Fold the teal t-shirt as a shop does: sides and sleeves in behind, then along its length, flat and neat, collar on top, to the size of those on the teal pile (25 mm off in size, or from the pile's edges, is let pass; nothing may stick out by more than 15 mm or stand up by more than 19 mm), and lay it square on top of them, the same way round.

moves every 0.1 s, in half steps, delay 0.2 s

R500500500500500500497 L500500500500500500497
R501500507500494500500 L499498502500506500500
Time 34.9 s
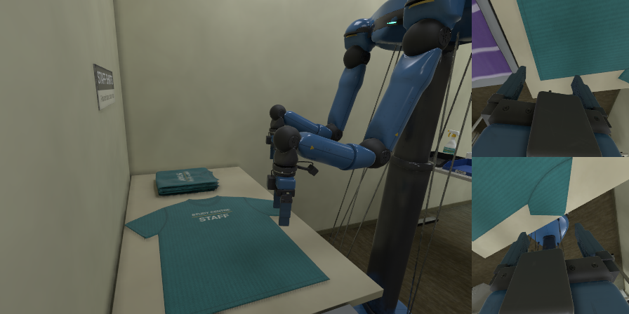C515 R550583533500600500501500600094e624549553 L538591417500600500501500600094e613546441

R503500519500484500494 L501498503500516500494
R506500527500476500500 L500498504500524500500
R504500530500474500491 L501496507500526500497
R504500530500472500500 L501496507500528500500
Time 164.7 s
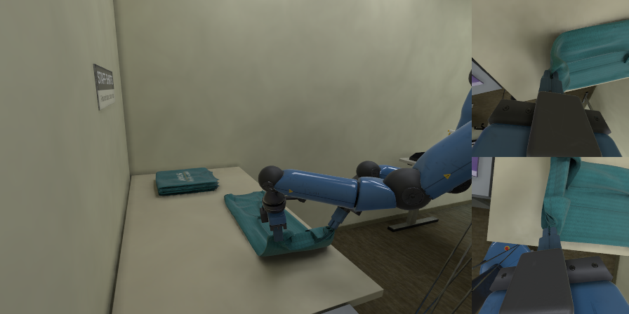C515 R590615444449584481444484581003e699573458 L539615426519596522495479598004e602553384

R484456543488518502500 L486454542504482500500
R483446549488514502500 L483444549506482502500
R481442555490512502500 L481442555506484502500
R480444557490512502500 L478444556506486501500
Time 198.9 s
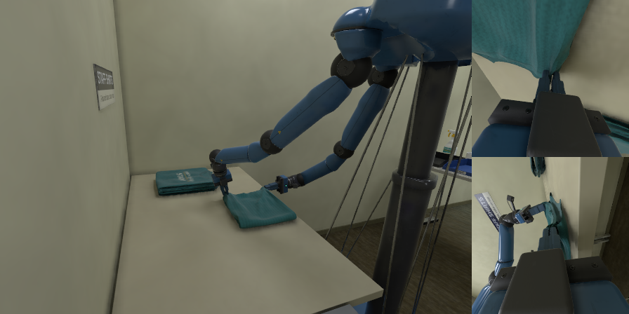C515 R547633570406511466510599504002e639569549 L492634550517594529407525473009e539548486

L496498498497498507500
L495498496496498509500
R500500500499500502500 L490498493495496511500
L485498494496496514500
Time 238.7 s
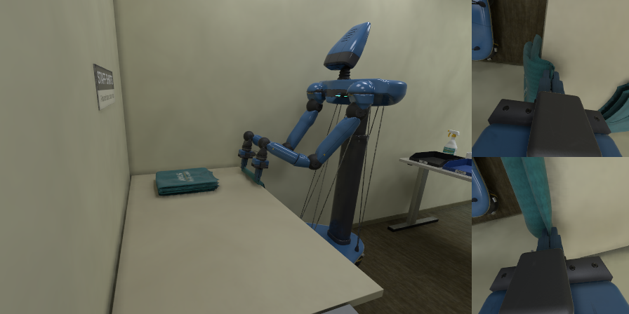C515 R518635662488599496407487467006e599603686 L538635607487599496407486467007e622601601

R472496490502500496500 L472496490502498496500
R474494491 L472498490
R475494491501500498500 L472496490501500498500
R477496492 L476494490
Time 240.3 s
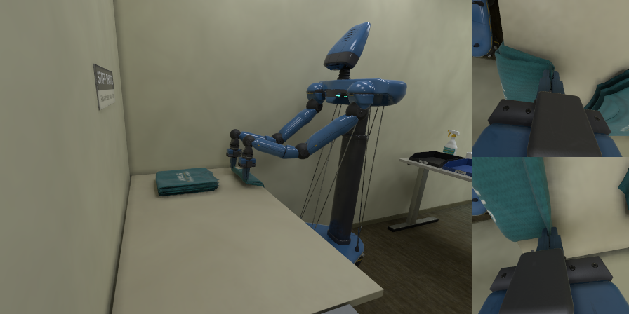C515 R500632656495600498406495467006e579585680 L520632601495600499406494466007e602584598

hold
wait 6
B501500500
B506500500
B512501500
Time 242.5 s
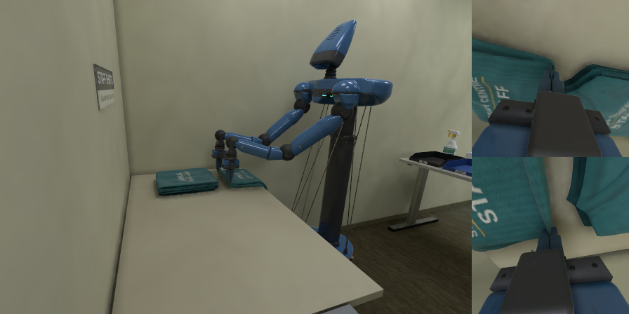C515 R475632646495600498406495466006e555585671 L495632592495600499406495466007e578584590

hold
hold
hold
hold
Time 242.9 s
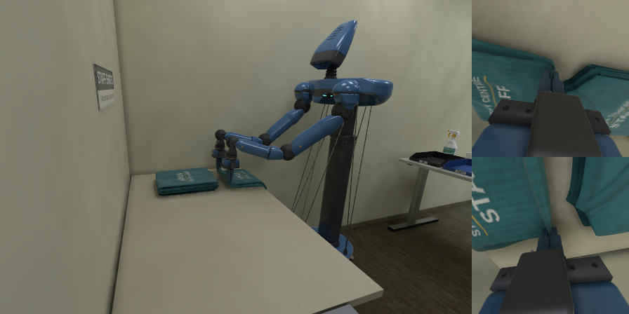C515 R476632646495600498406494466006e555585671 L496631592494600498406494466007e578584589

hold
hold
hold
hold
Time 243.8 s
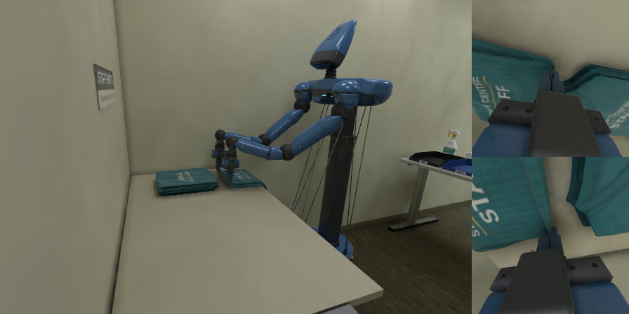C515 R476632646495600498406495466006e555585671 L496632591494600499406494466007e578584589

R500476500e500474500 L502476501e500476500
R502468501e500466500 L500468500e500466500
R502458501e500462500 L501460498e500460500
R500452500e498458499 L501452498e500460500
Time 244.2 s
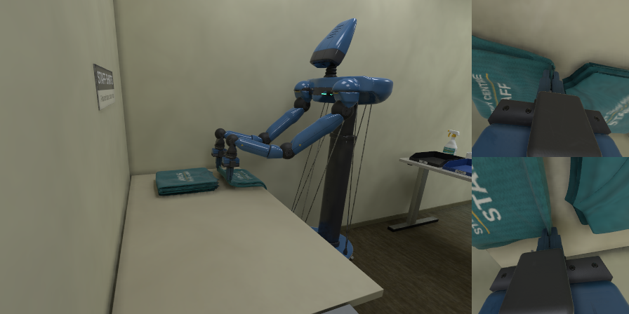C515 R476629646495600498406495466006e554582671 L496628592494600499406494466007e578581589

R500452500e498458499 L500450500e498460499
R500454500e498460499 L500454500e498460499
R500460500e500462500 L500462500e500462500
R500462500e500462500 L500462500e500462500
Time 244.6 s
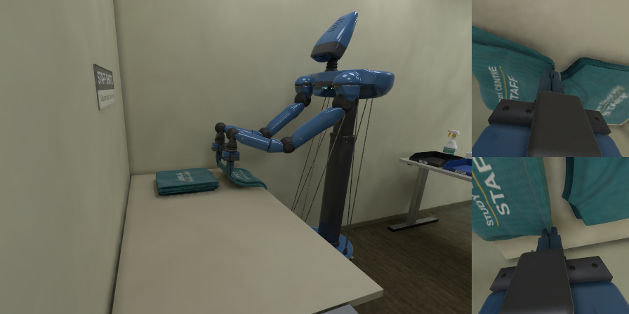C515 R476619646495600498406495466006e554573671 L496618592494600499406494466007e578573589

R500464500e500462500 L500462500e500462500
R500462500e500462500 L500460500e500462500
R500460500e500462500 L503462499e500462500
R500462500e500462500 L503462499e500462500
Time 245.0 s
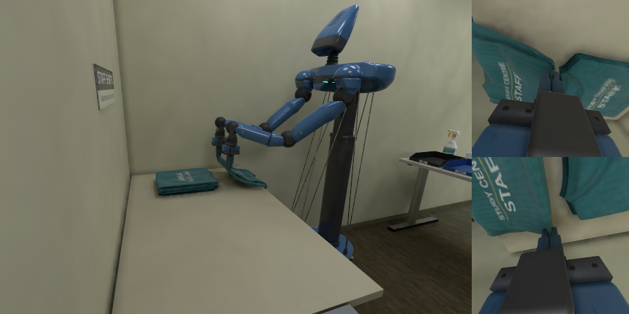C515 R476610646495600498406495466006e554564670 L495610592494600498406494466007e578564589

R502464501e500462500 L500464500e500462500
R501462503e500462500 L500464500e500462500
R499462502e500462500 L500462500e500462500
R500462500e500462500 L502462501e500462500
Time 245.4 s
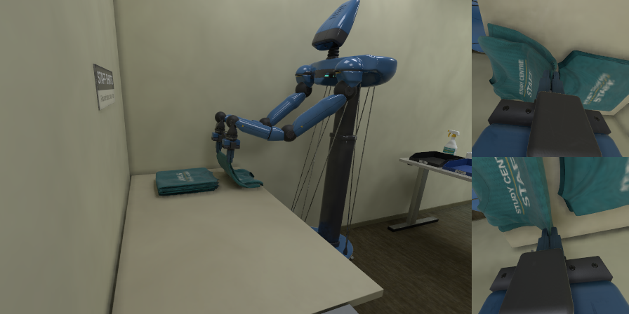C515 R476602646495600498406494466006e554556670 L496601592494600498406494466007e578556589

R502460501e500460500 L502460501e500462500
R502460501e500460500 L501460498e500460500
R500460500e500460500 L501460498e500460500
R500460500e500460500 L500458500e500460500
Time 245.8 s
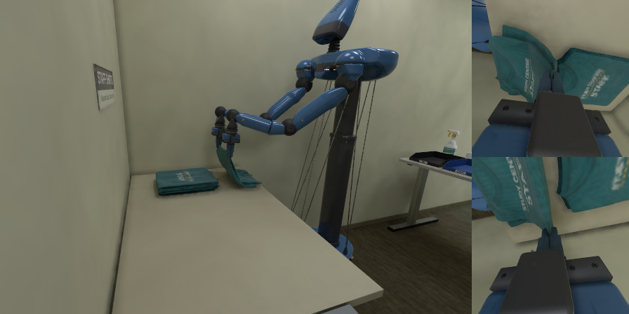C515 R476593646495600498406495466006e554547671 L496593592494600498406494466007e578547589

R500458500e500460500 L502458501e500460500
R502460501e500460500 L502460501e500460500
R502460501e500460500 L502462501e500460500
R502460501e500460500 L500460500e500460500
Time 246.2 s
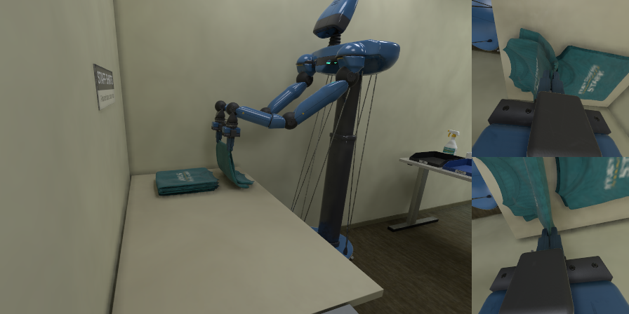C515 R476584646495600498406494466006e554539671 L495584592494600498406494466007e578538589

R500460500e500460500 L501460498e500460500
R500460500e500460500 L501460498e500460500
R500460500e500460500 L502462501e500460500
R502466501e500462500 L502466501e502462501
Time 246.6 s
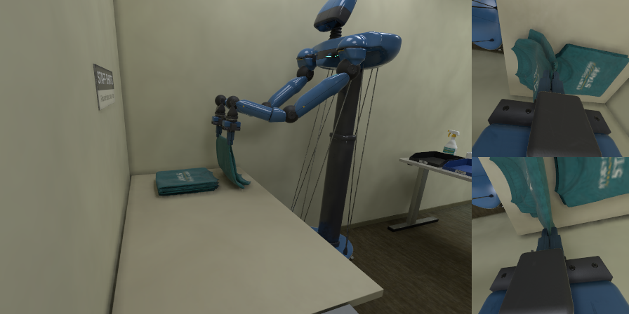C515 R476575646495600498406494466006e554530671 L495575592494600498406494466007e578529589

R502476501e502466501 L502474501e502466501
R502484501e502478501 L500484500e500478500
Re500492500 Le500492500
L501496498
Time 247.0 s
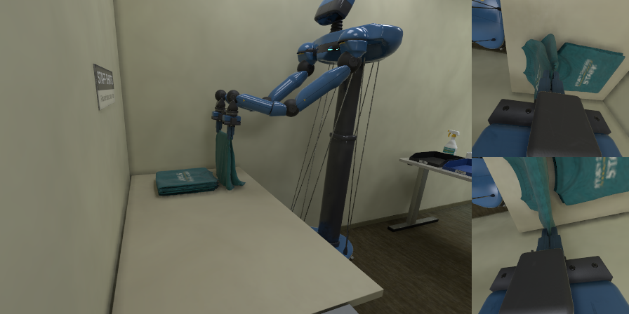C515 R476568646495600498406494466006e555521671 L496568592494600498406494466007e578521589

hold
hold
hold
hold
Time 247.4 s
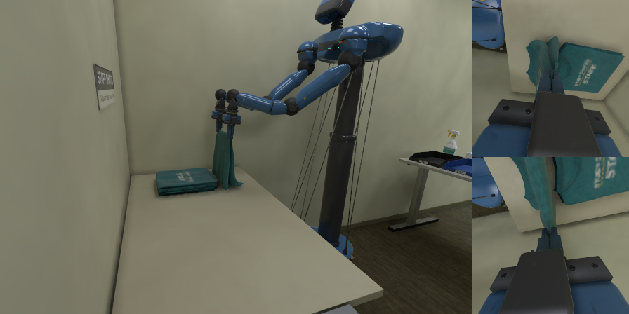C515 R476568646495600498406495466006e555521671 L495567591494600498406494466007e578520589

R502496501 L502496501
R503488499498500504500 L502488501498500504500
R503478497498502506500 L501480503498502506500
R505470498497502507500 L502474501497502507500
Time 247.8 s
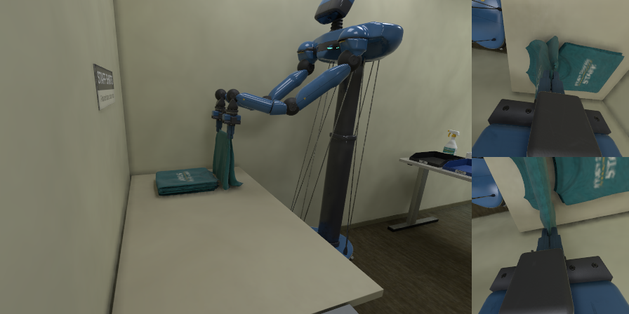C515 R476567646495600498406494466006e555521671 L496567591494600498406494466007e578520589

R505464498498502510500 L501468498498502510500
R508462497497502512500 L503464497497502512500
R507458494494502513500 L504460495494502513500
R508460492494502513500 L503460493494502513500
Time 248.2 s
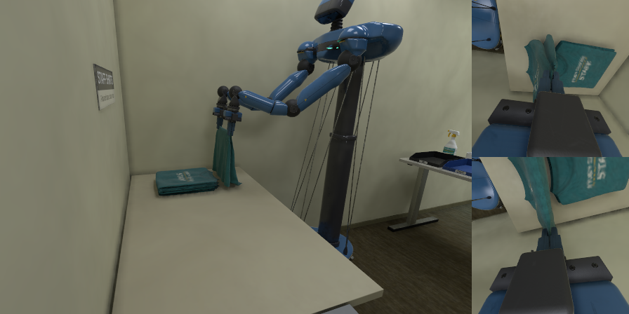C515 R477562646489599496406488468006e557524671 L495562592488599497406488468007e580523590

R508460492496502514500 L502462490494502513500
R508462491495502515500 L504462486494504513500
R510464487495504515500 L505462485495504515500
R514464482495504515500 L507464479495504515500
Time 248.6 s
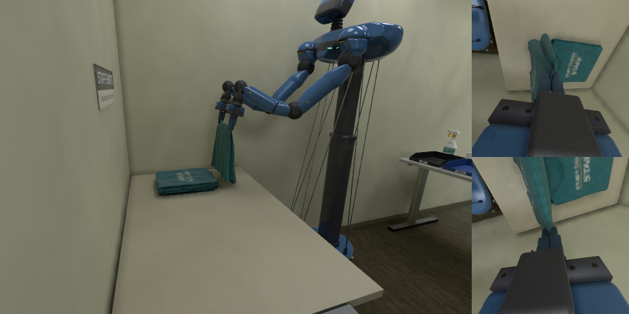C515 R478553644478597493407477470006e561527671 L496553590478597493408477470007e583526590

R518464478495504515500 L509466474495504515500
R518468473496504514500 L509470469496504514500
R517474470497504512500 L510472467496502514500
R516478468497504512500 L509476469497502512500
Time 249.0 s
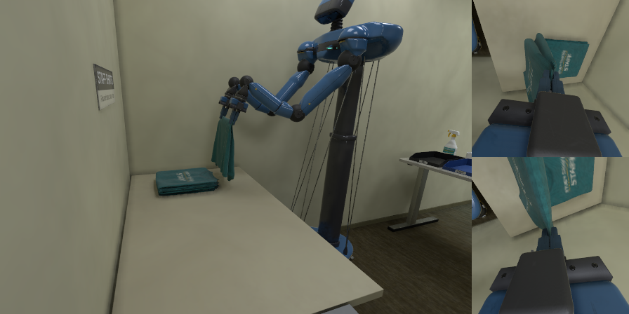C515 R481545640466594490410465474006e565531670 L497545585466594491410465474007e587529588

R515480471497502512500 L508482471495504511500
R512484477496502509500 L507484475496502509500
R510488482497502507500 L509488480497502507500
R507492490 L506492487
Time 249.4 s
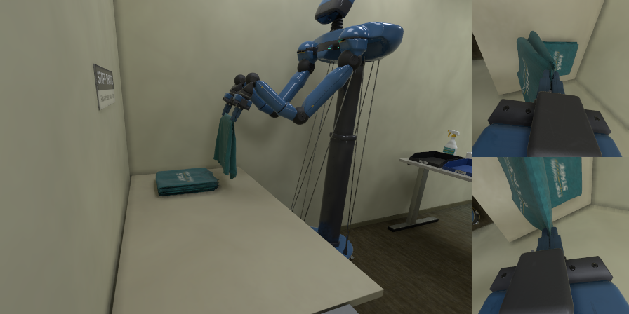C515 R485540634458590489413456477006e569533667 L499540578457590489413456477007e591532586

R503496497499500502500
hold
hold
R499498502
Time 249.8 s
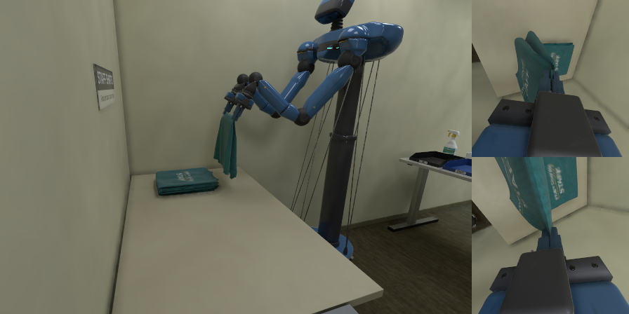C515 R486538631455588488414453478006e571533667 L500539575455588488414453478007e592533584

hold
B502502500
B505504501
B508507502
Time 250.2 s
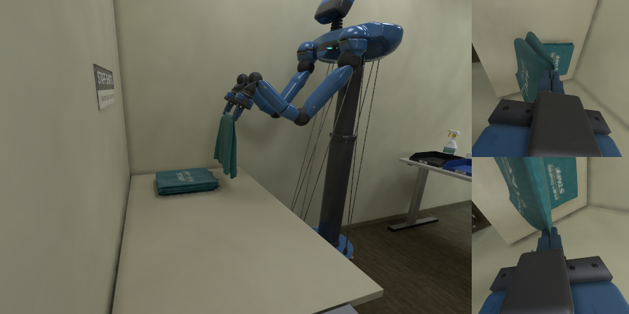C515 R486538631455588488414453478006e571533667 L500539575455588488414453478007e592533584

B511510502
B515513503
B518515504
L499500497 B520518504
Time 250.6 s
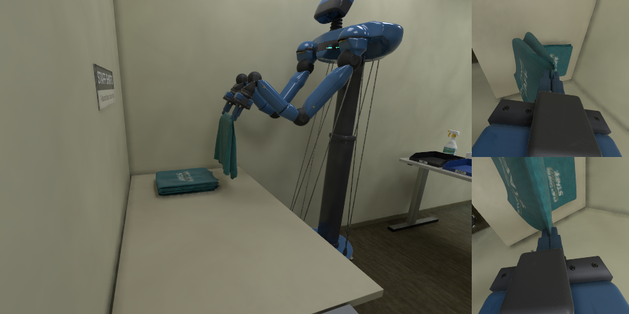C515 R484538627455588488415453478006e568533663 L498539572455588488414453478007e590533581

B522520504
B525522505
B527523505
B528525505
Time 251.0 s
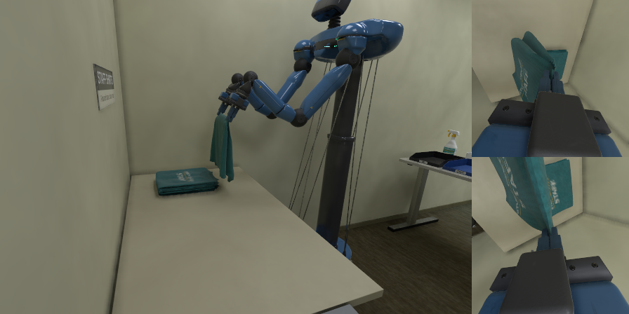C515 R477538615455588487415453477006e561533652 L492539560455588487415453477007e584533570

B529526506
B531527506
B532528506
B532529506
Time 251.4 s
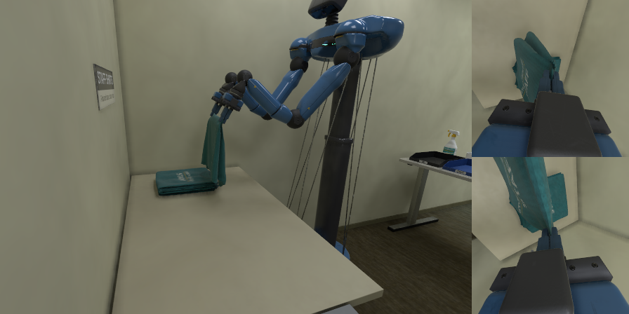C515 R468538598455588487415453475006e552533636 L484539543455588487415453476007e576533555

B532529507
B532528507
B531527506
B530527506
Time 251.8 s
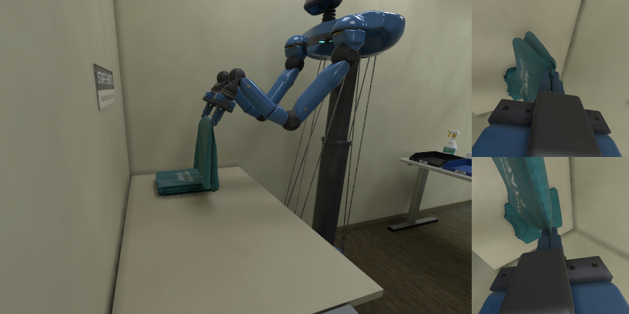C515 R458538578456588486416453473006e541533618 L476539524456588486416453474007e567533537

B529526506
B528525505
B526523505
B524521505
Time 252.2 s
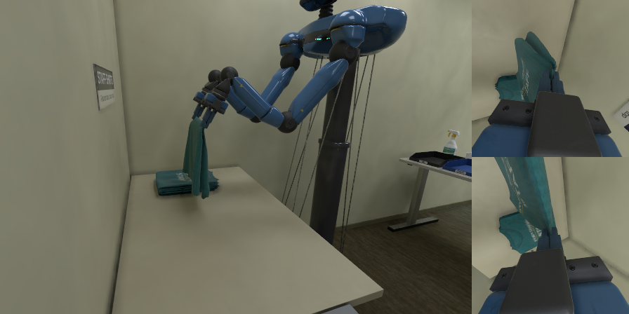C515 R449538559456588485416453472006e532533601 L468539505456588485416453472007e559533521

B522519504
B519517504
B516514503
B514512503
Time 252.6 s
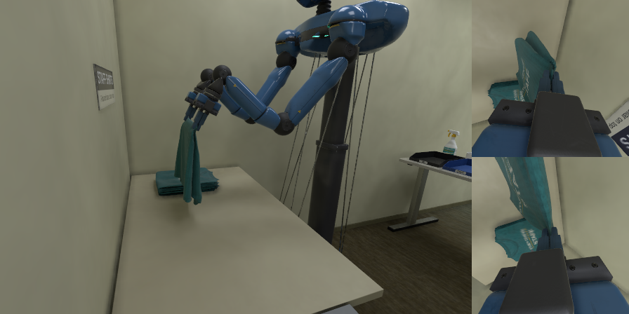C515 R443538544456588485417453471006e524533587 L462539490456588485416453471007e552533507

B511510502
B507507501
B504503501
hold
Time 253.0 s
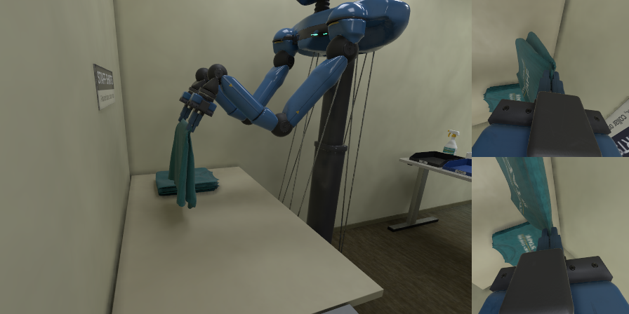C515 R439538535456588484417453470006e520533579 L458539481456588484417453470007e549533499

hold
hold
hold
hold
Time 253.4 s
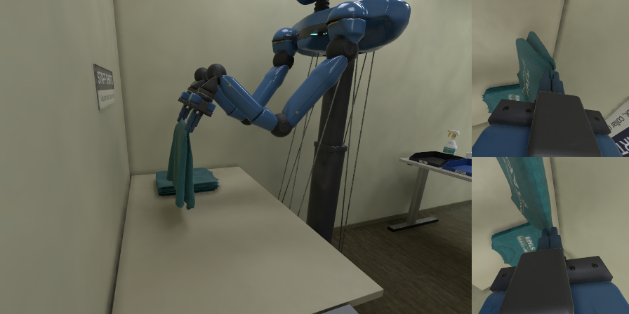C515 R438538534456588484417453470006e519533578 L458539480456588484417453470007e548533498

hold
hold
hold
hold
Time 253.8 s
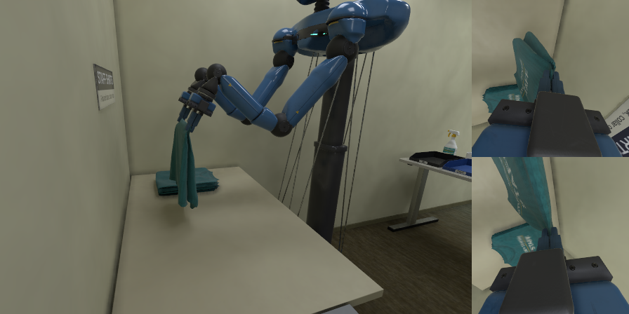C515 R438538534456588484417453470006e519533578 L458539480456588484417453470007e548533498

R494500499499500502500 L494498499499500502500
R485500495498500504500 L485500495498500504500
R477502492498500506500 L475502491498500506500
R472506490498500506500 L470504489498500506500
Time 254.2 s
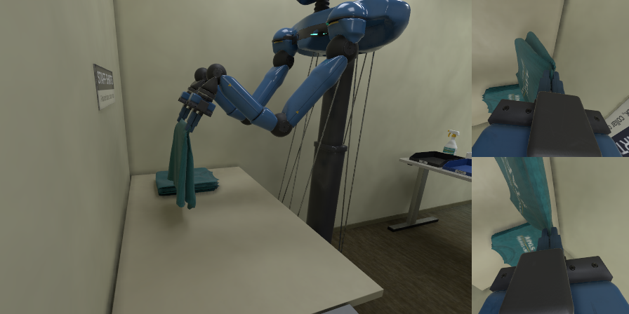C515 R438538534456588484417453470006e519533578 L457539480456588484417453470006e548533498

R464506487499500508500 L464506487499500508500
R459506484497500512500 L458506486498500510500
R453508482495500511500 L454506485497500512500
R451510483495500511500 L451508483494500513500
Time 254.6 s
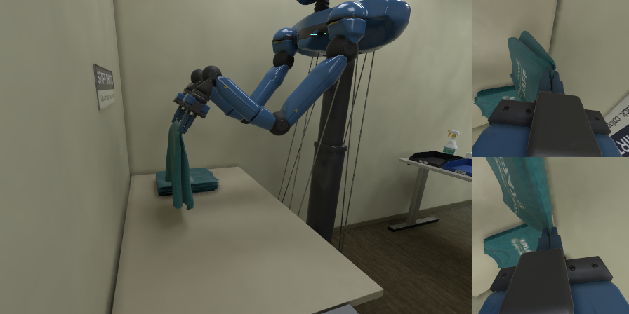C515 R431540532452586483419449471006e517532577 L451540478452586483419449471006e546531497

R448510484494500513500 L449510482494500513500
R446512483496500514500 L450512480497500512500
R449512482497500512500 L450514480498500510500
R452514481496500509500 L449516482496500509500
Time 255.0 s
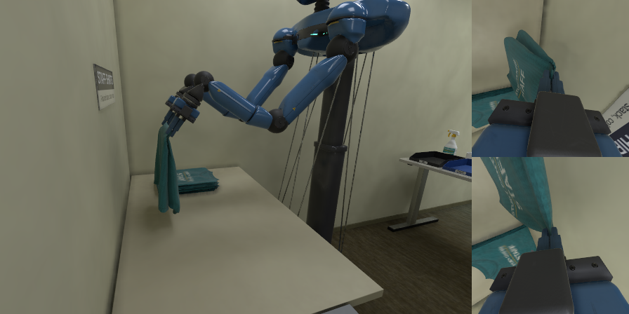C515 R420542528446581480423442472006e514529576 L439542474445581480423442473006e543529497

R453516482497500507500 L451514483497500507500
R456518485498500506500 L454514485499500506500
R460516487498500506500 L459514484499500506500
R462514488498500506500 L463516486498500506500
